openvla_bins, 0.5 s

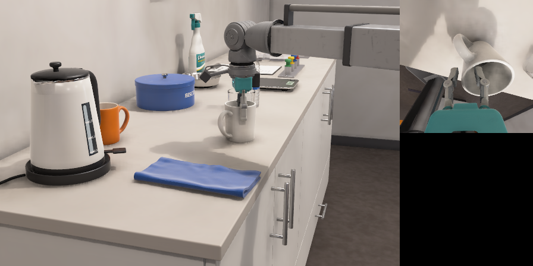R 105 -47 1260, 2 96 29, -9 -29 95, 30. Camera 396, -1 -96 -29

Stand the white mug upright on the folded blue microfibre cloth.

128 127 128 128 128 128 0
